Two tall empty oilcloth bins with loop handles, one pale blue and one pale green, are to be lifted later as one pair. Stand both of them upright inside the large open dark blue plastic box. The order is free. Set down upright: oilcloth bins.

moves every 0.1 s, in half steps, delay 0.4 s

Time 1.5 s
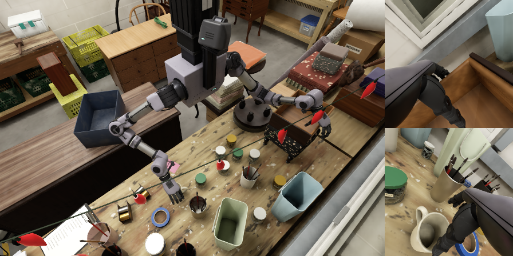C553 R459808365500600500563500422096t515488623i526605624m505606625r484606622l460602603e384726430 L671760439500600500437500578096t515512623i526395624m505394625r484394622l460398603e602748505

hold
R500496500 L500496500
R500486500e500486500 L500486500e500486500
R500474500e501476504 L500472500e500472500
R500462500e500462500 L502462501e500462500
R498452499e494446490 L500452500e502456499
R498446499e492436483 L500446500e503454497
R500452500e496448491 L500452500e502456499
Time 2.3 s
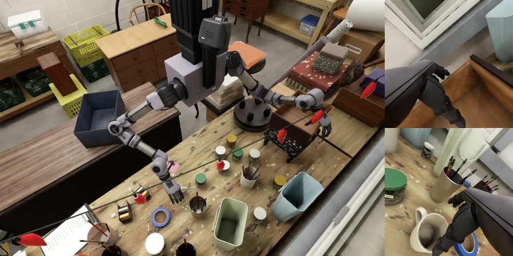C553 R459804365500600500563500422096t515488623i526605624m505606625r484606622l460602603e384723430 L671757439500600500437500578096t515512623i526395624m505394625r484394622l460398603e602745505

R502460501e500460500 L500460500e500460500
R500462500e500462500 L500462500e500462500
R500460500e500458500 L500462500e500460500
R500460500e500460500 L500462500e500460500
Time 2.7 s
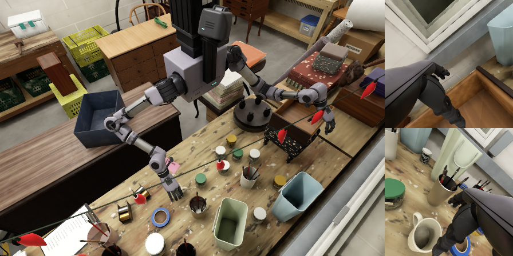C553 R459793365500600500563500422096t515488623i526605624m505606625r484606622l460602603e383711427 L671746439500600500437500578096t515512623i526395624m505394625r484394622l460398603e603735505

R500462500e499462502 L500462500e500462500
R500462500e501464502 L500462500e498462499
R500462500e501464504 L500462500e498460499
R500458500e500458500 L500460500e500458500
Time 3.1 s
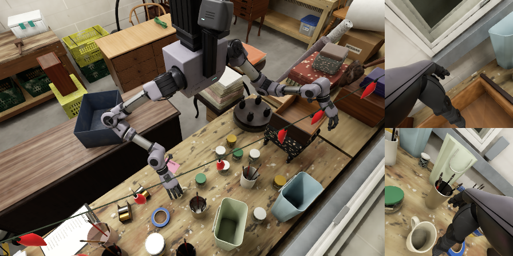C553 R459785365500600500563500422096t515488623i526605624m505606625r484606622l460602603e383702427 L671737439500600500437500578096t515512623i526395624m505394625r484394622l460398603e603727505

R500460500e500460500 L500460500e500460500
R500464500e504470509 L498464499e498462501
R500478500e509488521 L500476500e495468503
hold
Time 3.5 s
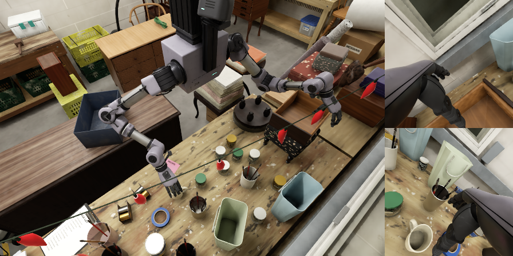C553 R459776365500600500563500422096t515488623i526605624m505606625r484606622l460602603e383694428 L671729439500600500437500578096t515512623i526395624m505394625r484394622l460398603e603718504

hold
hold
R500498500
hold
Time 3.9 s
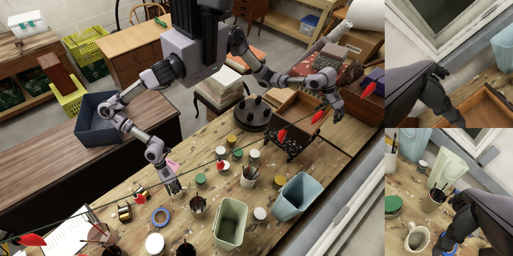C553 R459771365500600500563500422096t515488623i526605624m505606625r484606622l460602603e385690430 L671723439500600500437500578096t515512623i526395624m505394625r484394622l460398603e602711505

R500496500t500501501i500499501m500498500r500498500l500499501 L500496500t500499501i500501501m500502500r500502500l500501501
R507478498500498500500t500505501i500495501m500495500r500495500l501496502 L496482499500504500500t500495501i500505501m500505500r500505500l501504502
R517460492498492499500t500508501i499492501m500492500r501492500l501494503 L491468494498508499500t500492501i499508501m500508500r501508500l501506503
R536452483497486497500t500510501i499491500m500490500r501490500l501493503 L481468487495516497500t500490501i499509500m500510500r501510500l502507503
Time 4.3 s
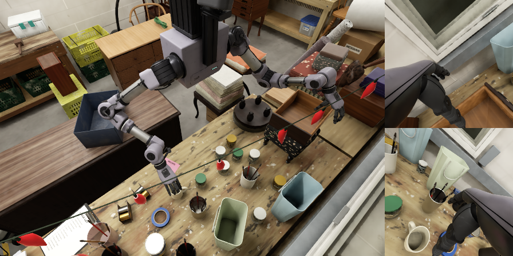C553 R459771365500600500563500422096t515488623i526605624m505606625r484606622l460602603e384690430 L671723439500600500437500578096t515512623i526395624m505394625r484394622l460398603e602712505

R550452474495480495500t500510500i500495499m500489500r501490500l501494503 L472478482493524496500t500490500i500505499m500511500r501511500l501506503
R560460468494474492500t500511500i500497498m500489500r501490500l501494503 L466490479493530496500t500490500i500503498m500511500r501511500l501506502
R565466466493472494500t500511500i500496499m500489500r501490500l501493502 L463498476493534496500t500489500i500504499m500511500r501510500l501507502
R571470467496472493500t500506500i499493500m500490500r501489500l502491502 L462504478490534497500t500494500i499507500m500510500r501510500l502508502
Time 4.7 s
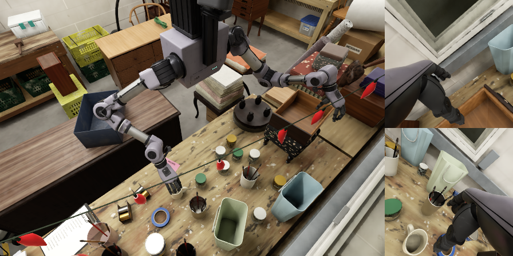C553 R463764363501600499567498426085t515496624i525595627m505598625r485598622l462596606e383682420 L669718437501600498442502582085t515504624i525405627m505402625r485402622l462404606e603711505

R571474465496470493500t500505500i499490500m500495500r500495500l502493501 L465510476490534497500t500495500i499510500m500505500r500505500l502508501
R570478463494470492500t500504500i500496500m500496500r500496500l501495500 L465516476490534497500t500496500i500504500m500504500r500504500
R570482463494472492500i500497500l501497500 L464520478490534499500t500496500i500503500l501504500
R567484466496472491500t500501500m500499500 L468524481490534499500t500498500m500501500l500501500
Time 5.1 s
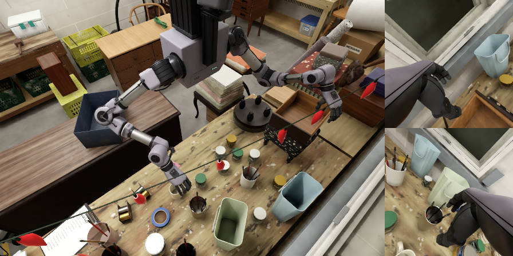C553 R477756356507600496581492441062t515509624i524589626m505584625r486584622l464587609e388690416 L661717432504600492464509593063t515492624i524411626m505416625r486416622l464413609e602712507

R567486466496472491500t500509499i500494499m500497499 L468528479490534499500t500490499i499507499m500503499
R567486464496472491500t500501500i500498500m500499500 L468530479489534501500t500499500i500502500m500501500
R567488464496472491500t500506500i500497500m500499500 L472532482489532501500t500494500i500503500m500501500
R567490464498470491500t500497500i500501500m500501500 L470536482489534503500t500504500i500499500m500499500
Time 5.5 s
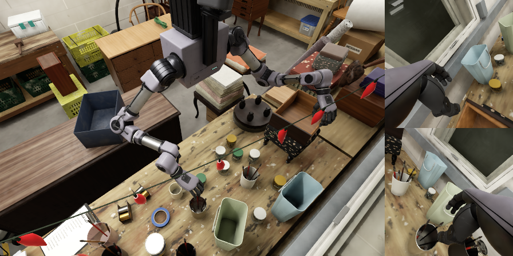C553 R493752348514599494591485461054t515512624i524583626m505580625r486581622l465581610e403706413 L654721427502599484489516598054t515488624i524417626m505419625r486419622l465419610e601713509

R566490464498472491500m500501500 L470536482489534503500m500499500
R568490462498472491500 L472536482491534504500i500499500
R568492462498472491500 L474540483491534504500
R570492463498472491500 L474542481491534504500
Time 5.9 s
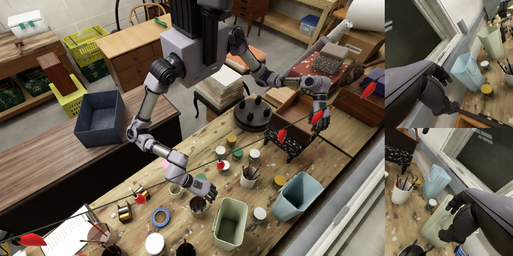C553 R508749341522597496596478482047t515517624i523579625m505579625r486581622l465581610e422716406 L646729422497597477514524596047t515483624i523421625m505421625r486419622l465419610e599714509

R566494464500472492500 L472542482491532504500
R559494466502474492500 L476536483493530504500
R553494471502478492500 L479532486495526505500
R541496478500484494500 L484526490495520503500
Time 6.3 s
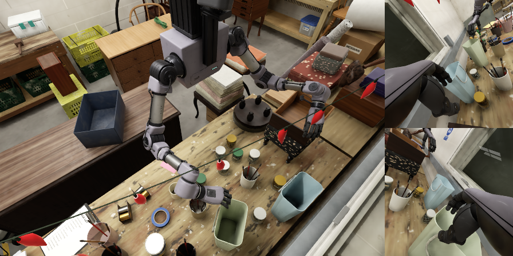C553 R524748333529596501596471504051t515514624i524580625m505580625r486581622l465581610e444718397 L640737418488595472538531587052t515487624i523420625m505420625r486419622l465419610e599714504

R531498485499488496500 L487522493497516503500
R515498491 L495510497
R505498497500498500500 L498502499500502500500
hold
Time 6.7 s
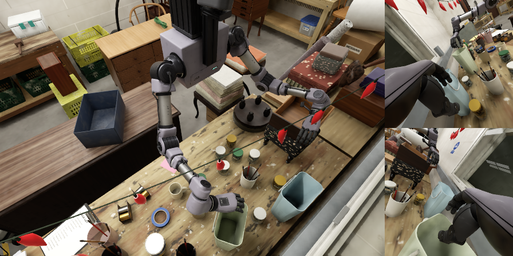C553 R535746327534594507592465519051t515514624i524580625m505580625r486581622l465581610e462713387 L635745415479593470553536576052t515487624i523420625m505420625r486419622l465419610e598713496

R500500500
B501501499
B504506491
B511515477
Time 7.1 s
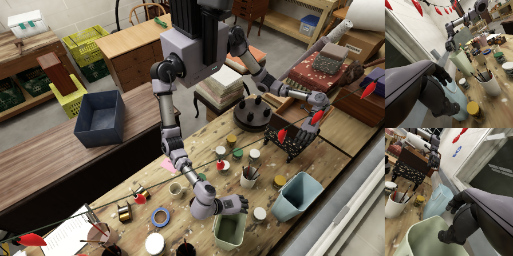C553 R537746326534593508591464522051t515514624i524580625m505580625r486581622l465581610e465711386 L634746414478593470556537574052t515487624i523420625m505420625r486419622l465419610e599712495

B519526461
B526535447
B530540438
B533542434
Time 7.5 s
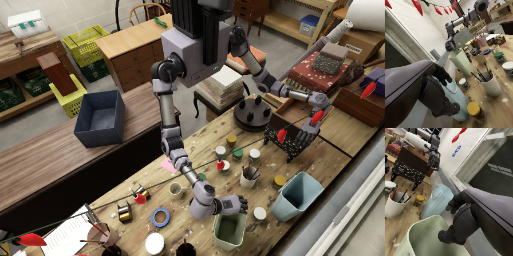C553 R535746325535594507592465519051t515514624i524580625m505580625r486581622l465581610e465711387 L635746410477593471558537573052t515487624i523420625m505420625r486419622l465419610e602712492

B533542433
B530539439
B525533449
B518524462
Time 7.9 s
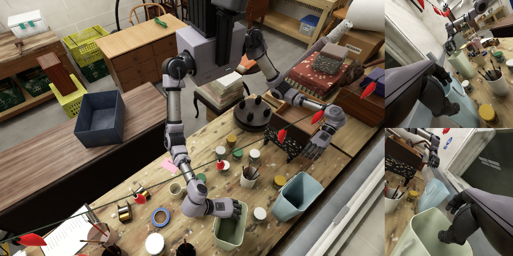C553 R527746320535594501593465502051t515514624i524580625m505580625r486581622l465581610e469711394 L640746386472593476570537561052t515487624i523420625m505420625r486419622l465419610e623712472

B511514477
hold
hold
hold
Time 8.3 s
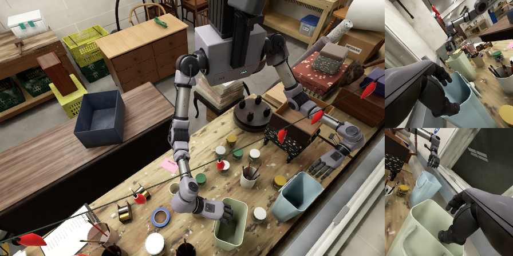C553 R519746317535593495593464488051t515514624i524580625m505580625r486581622l465581610e473711400 L641746364468593481579537549052t515487624i523420625m505420625r486419622l465419610e637712452

hold
hold
hold
R499518502 L503518505
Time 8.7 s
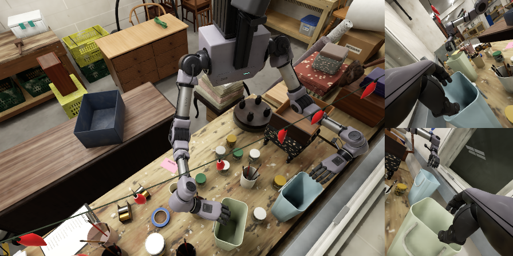C553 R518746317535594495593465486051t515514624i524580625m505580625r486581622l465581610e473711400 L641746362468593481579537548052t515487624i523420625m505420625r486419622l465419610e638712450

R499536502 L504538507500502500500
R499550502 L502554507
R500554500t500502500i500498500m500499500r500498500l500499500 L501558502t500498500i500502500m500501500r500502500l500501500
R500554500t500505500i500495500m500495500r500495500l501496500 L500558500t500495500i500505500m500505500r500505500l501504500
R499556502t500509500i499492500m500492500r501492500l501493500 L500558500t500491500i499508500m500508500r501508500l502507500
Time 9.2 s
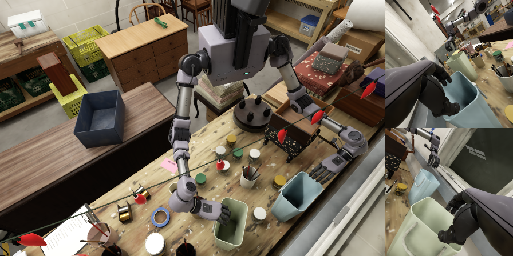C553 R518749317535593495592465486051t515514624i524580625m505580625r486581622l465581610e474712400 L641749363468593481580537548052t515487624i523420625m505420625r486419622l465419610e638712451

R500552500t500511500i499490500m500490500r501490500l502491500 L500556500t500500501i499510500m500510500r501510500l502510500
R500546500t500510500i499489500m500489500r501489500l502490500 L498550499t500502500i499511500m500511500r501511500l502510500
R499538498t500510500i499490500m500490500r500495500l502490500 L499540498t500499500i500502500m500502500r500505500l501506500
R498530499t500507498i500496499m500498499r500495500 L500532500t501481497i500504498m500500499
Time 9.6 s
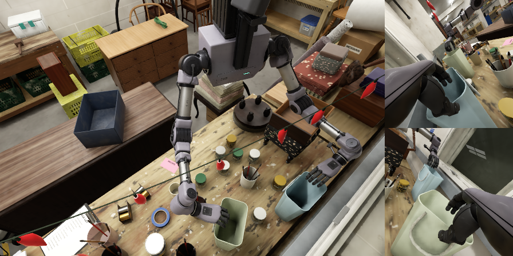C553 R518761317535593495592464486045t515517624i523577625m505577625r487577622l465578610e477711399 L641761364468593481580537547047t515485624i523423625m505423625r487423622l465422610e636712448

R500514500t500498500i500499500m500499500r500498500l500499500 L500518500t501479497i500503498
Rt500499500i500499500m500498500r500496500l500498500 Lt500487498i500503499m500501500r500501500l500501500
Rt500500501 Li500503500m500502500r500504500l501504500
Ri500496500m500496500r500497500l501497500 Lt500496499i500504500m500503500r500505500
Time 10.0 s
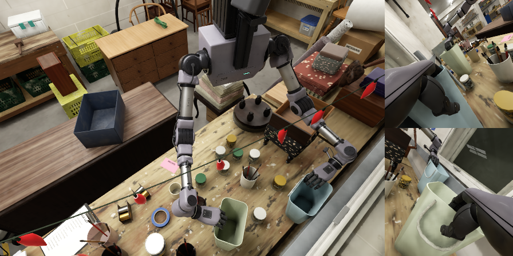C553 R518770317535593495592464486020t515529624i522564625m505564625r487567622l468566610e480709396 L641771364468593481580537547038t515485625i522432625m505432625r487433622l468432610e636709443

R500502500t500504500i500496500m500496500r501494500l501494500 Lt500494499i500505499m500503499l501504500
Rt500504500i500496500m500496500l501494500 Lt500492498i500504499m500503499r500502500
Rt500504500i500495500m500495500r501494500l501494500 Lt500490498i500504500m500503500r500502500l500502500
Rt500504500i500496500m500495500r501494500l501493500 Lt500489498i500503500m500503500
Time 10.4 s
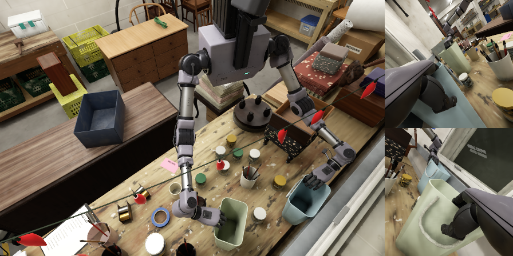C553 R518771317535593495592465486018t515529624i522563625m505563625r488563622l468564610e480709396 L641773364468593481580537547023t516472623i522436624m505432625r488435622l468434610e635709443

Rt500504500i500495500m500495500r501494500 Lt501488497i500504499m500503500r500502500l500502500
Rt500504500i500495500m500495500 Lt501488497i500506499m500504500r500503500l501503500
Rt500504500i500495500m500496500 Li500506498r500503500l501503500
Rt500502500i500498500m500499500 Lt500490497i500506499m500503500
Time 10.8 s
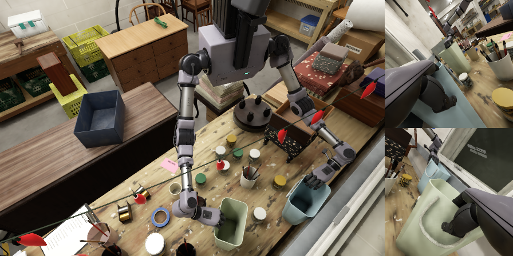C553 R518772317535594495592465486008t515534624i521558625m505557625r488556622l470557610e480709395 L641773364468593482580537547016t516469623i522441624m505436624r488438622l469438610e635709443

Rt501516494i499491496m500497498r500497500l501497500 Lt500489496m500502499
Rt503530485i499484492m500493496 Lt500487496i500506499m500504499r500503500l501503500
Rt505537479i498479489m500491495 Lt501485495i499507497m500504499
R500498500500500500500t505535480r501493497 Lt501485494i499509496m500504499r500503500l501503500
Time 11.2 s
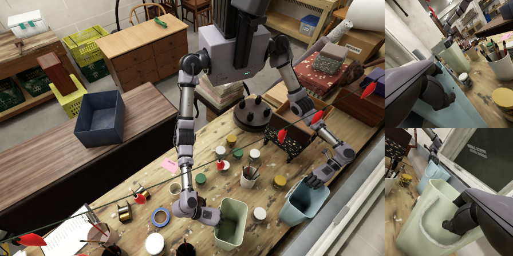C553 R518772317535594495593465486001t515537625i521554626m505552625r489551622l471552610e480709395 L641773364468593482580537547005t516463622i521446623m505440624r488442622l469441610e635709443

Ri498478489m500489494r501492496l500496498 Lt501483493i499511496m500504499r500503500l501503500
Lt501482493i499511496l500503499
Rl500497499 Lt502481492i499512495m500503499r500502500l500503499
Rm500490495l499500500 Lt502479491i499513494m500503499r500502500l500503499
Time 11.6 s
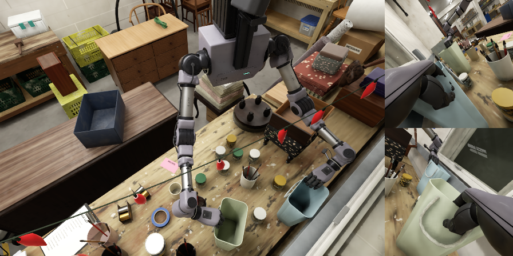C553 R518772317535594495593465486000t515541623i521553625m505551625r489550623l471550610e480709396 L641773364468593482580537548001t516461622i521446623m505445623r488444622l470444610e635709443

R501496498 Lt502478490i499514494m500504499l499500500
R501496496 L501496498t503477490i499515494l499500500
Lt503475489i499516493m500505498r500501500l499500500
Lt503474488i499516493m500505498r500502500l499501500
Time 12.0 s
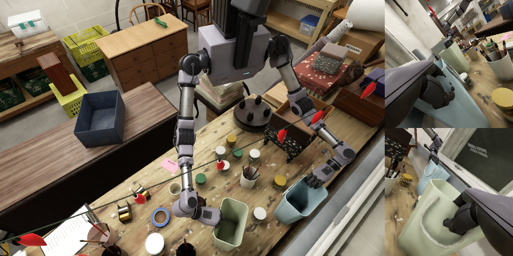C553 R518772317534594495593465486000t515540623i521553625m505551624r489548622l472548609e480709396 L641773364468593482580536548000t515461622i521447624m505447623r489447622l471446609e635709443

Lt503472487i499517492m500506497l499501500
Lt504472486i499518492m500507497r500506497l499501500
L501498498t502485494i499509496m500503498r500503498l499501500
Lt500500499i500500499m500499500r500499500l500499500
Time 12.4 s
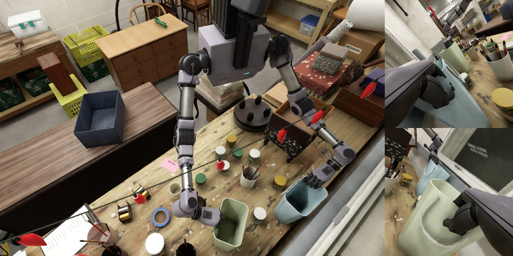C553 R518772317534594495593465486000t515540623i521553625m505551625r489548622l472549609e480708395 L641773364468593482580536548000t515460623i521447624m505448623r489448622l470446609e635709443

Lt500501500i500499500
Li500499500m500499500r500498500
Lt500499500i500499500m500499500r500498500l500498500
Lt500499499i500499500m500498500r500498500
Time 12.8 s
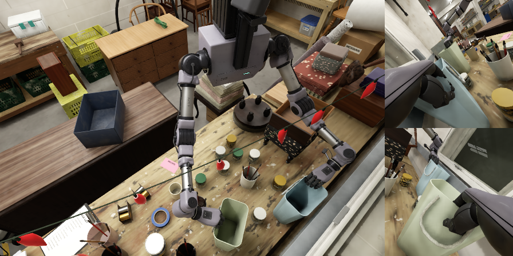C553 R518772317534594495593465486000t515540623i521553625m505551625r489548622l472549609e480708395 L641773363468593482580536548000t515461623i521447624m505448623r489449622l471446609e635709442

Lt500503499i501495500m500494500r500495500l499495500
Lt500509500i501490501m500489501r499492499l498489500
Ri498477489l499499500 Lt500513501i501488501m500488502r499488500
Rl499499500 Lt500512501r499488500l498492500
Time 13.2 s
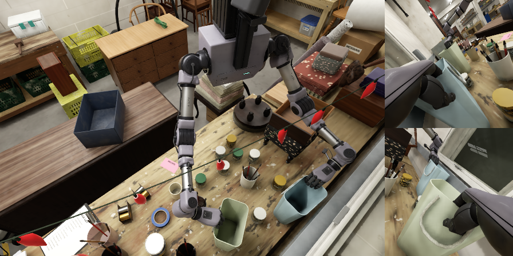C553 R518772317534594495593465486000t515540623i521553625m505551625r489548622l472549609e480708395 L641773363468593481580537547003t515464623i521446624m505446623r489447622l470444609e635709443

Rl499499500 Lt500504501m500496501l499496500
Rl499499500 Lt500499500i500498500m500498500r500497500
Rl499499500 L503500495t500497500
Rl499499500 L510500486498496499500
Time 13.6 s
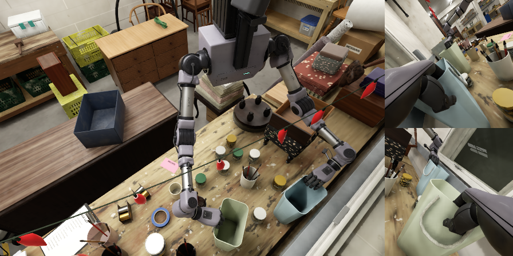C553 R518772317534594495593465486000t515540623i521553625m505551625r489548622l472549609e480708395 L641773363468593481580537547024t515474624i522435625m505435625r488436622l468434609e635709443

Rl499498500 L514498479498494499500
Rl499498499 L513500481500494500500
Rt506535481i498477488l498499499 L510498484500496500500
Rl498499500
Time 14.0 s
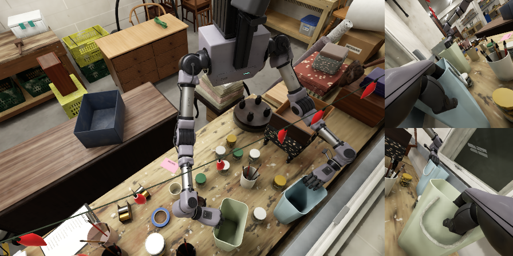C553 R518772317534594495593465486000t515540623i521553626m505550625r489548622l472549609e480708395 L642773363468593481580537548028t515475624i522432625m505432625r487431622l467431609e636707441

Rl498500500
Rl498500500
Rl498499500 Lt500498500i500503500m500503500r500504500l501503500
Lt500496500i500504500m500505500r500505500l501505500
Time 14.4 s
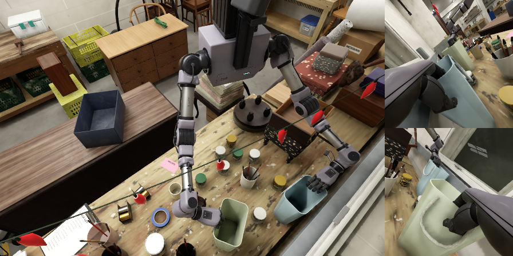C553 R518772317534594495593465486000t516540623i521553626m505550625r489548622l472548609e480708395 L645772359469593479578538550028t515475624i522432625m505432625r487431622l467431609e637702436

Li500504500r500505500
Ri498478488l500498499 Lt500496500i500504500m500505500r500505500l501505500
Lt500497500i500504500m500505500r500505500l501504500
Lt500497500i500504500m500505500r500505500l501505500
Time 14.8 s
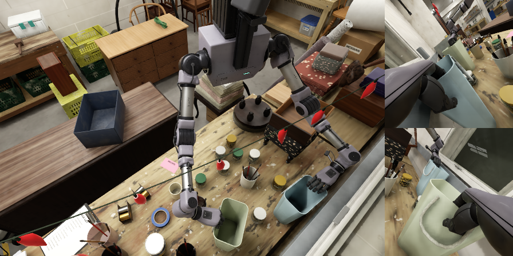C553 R518772317534594495593465486000t516540623i521553625m505550625r489548622l472549609e480708395 L645773359469593479578537550026t515474624i522433625m505433625r487433622l468433609e637702436

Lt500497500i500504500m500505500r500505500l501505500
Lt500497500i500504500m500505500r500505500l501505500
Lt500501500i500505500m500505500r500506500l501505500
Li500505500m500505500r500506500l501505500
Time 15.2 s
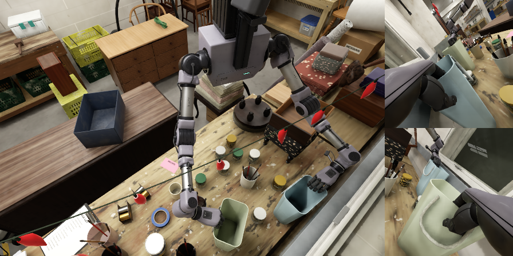C553 R518772317534594495593465486000t516540623i521553625m505550625r489547622l472547609e480708395 L645773359469593479578537550017t515470624i522438625m505439625r488439622l469438609e637702436

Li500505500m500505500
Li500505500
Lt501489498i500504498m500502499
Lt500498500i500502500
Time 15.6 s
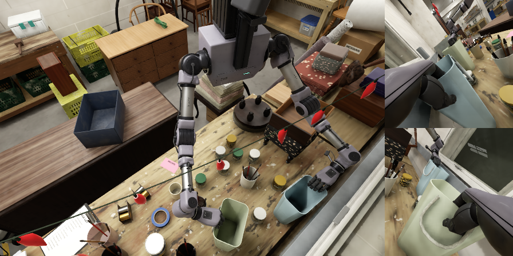C553 R518772317534594495593465486000t516540623i521553625m505550625r489547622l472547609e480708395 L645773359469593479578537550009t515469624i521444625m505446625r489446622l470445609e637702436

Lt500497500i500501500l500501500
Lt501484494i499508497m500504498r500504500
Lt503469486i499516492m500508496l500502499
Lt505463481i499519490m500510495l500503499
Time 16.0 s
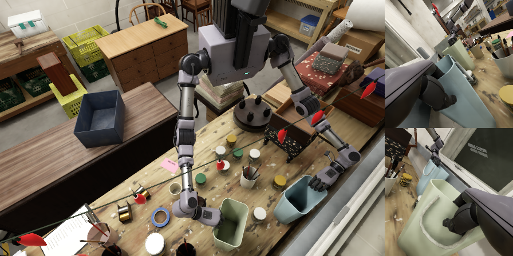C553 R518772317534594495593465486000t516540623i521553625m505550625r489547622l472547609e480708395 L645773359469593479578537550002t516467624i521450624m505450625r489449622l471447609e637702436

Lt505465482r501508496l500503499
R498490499 L501492498i498519490m500511495
R500478500 L501480498i498520490l500502499
R500462500 L501462498r500505497
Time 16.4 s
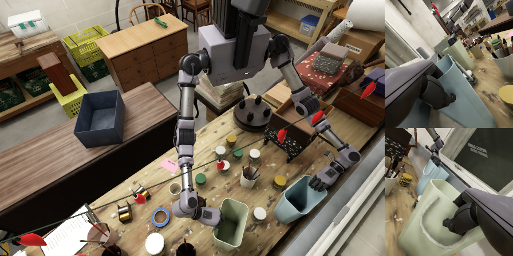C553 R518772317534594495593465486000t516540623i521553625m505550625r489547622l472547609e480708395 L645773359469593479578537550000t515465623i521451624m505451624r489451623l471448609e637702436

R500446500 L501446498t505465482
R498432499499500498500 L502432501l499499500
R498420499t504535481i498477488r500495498l499500500 L502418501
R500412500 L500410500
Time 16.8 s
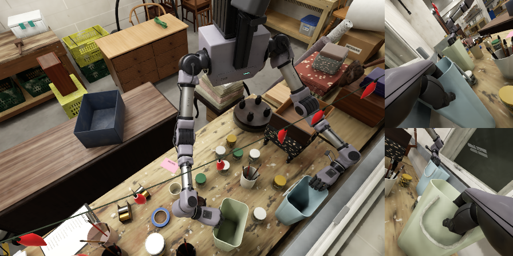C553 R518769317534594495593466486000t516540623i521553625m505550625r489547621l472547609e479710397 L644770359469593480578537551000t516464623i521451625m505453624r489454622l471450608e637706440

R501404498 L499404498
R502400501 L492406506499498504500r500504498l499499501
R507398504501502498500 L476410519499496504500
R510402509501504498500 L460420535498494501500
